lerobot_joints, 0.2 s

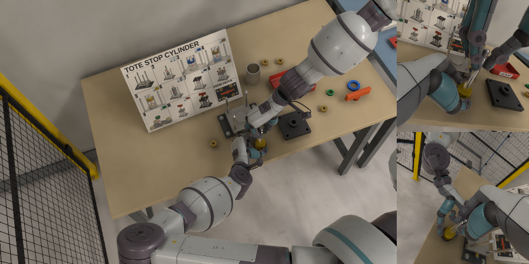R joints 143 22 -137 116 80 -12 25, 594 65 140, -1 0 -100, 31 95 -1, 2, tips 21 43 153, 34 66 154, 8 66 154. L joints -66 127 47 121 -28 -30 172, 596 70 33, 3 -76 -65, -100 -4 0, 22, tips 22 -28 153, 23 -84 155, 9 -56 79. Torso joints 452. Base. Camera 121 444 1350, 44 -14 -89, -52 -85 -12
{"right_j1.pos": 142.5, "right_j2.pos": 22.5, "right_j3.pos": -137.4, "right_j4.pos": 116.2, "right_j5.pos": 80.4, "right_j6.pos": -12.1, "right_j7.pos": 25.4, "right_grip.pos": 2, "right_thumb_x.pos": 20.7, "right_thumb_y.pos": 43.2, "right_thumb_z.pos": 152.6, "right_index_x.pos": 34.0, "right_index_y.pos": 65.8, "right_index_z.pos": 154.3, "right_middle_x.pos": 8.2, "right_middle_y.pos": 65.9, "right_middle_z.pos": 154.1, "left_j1.pos": -66.2, "left_j2.pos": 126.9, "left_j3.pos": 46.6, "left_j4.pos": 121.4, "left_j5.pos": -28.4, "left_j6.pos": -29.6, "left_j7.pos": 172.3, "left_grip.pos": 19, "left_thumb_x.pos": 21.7, "left_thumb_y.pos": -27.6, "left_thumb_z.pos": 153.1, "left_index_x.pos": 22.6, "left_index_y.pos": -84.4, "left_index_z.pos": 154.6, "left_middle_x.pos": 8.9, "left_middle_y.pos": -55.9, "left_middle_z.pos": 79.1, "t1.pos": 451.9, "forward.pos": 0.0, "left.pos": 0.0, "turn_left.pos": 0.0}

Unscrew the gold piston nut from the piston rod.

{"right_j1.pos": 136.9, "right_j2.pos": 27.3, "right_j3.pos": -129.8, "right_j4.pos": 118.2, "right_j5.pos": 64.5, "right_j6.pos": -23.1, "right_j7.pos": 43.1, "right_grip.pos": 0, "right_thumb_x.pos": 26.8, "right_thumb_y.pos": 65.8, "right_thumb_z.pos": 144.6, "right_index_x.pos": 30.9, "right_index_y.pos": 55.0, "right_index_z.pos": 150.3, "right_middle_x.pos": 8.0, "right_middle_y.pos": 55.2, "right_middle_z.pos": 149.1, "left_j1.pos": -66.3, "left_j2.pos": 126.8, "left_j3.pos": 46.6, "left_j4.pos": 121.3, "left_j5.pos": -28.4, "left_j6.pos": -29.6, "left_j7.pos": 172.4, "left_grip.pos": 6, "left_thumb_x.pos": 22.3, "left_thumb_y.pos": -51.3, "left_thumb_z.pos": 147.0, "left_index_x.pos": 25.7, "left_index_y.pos": -62.3, "left_index_z.pos": 148.3, "left_middle_x.pos": 9.0, "left_middle_y.pos": -55.1, "left_middle_z.pos": 79.7, "t1.pos": 451.9, "forward.pos": 0.2, "left.pos": -0.1, "turn_left.pos": 0.0}
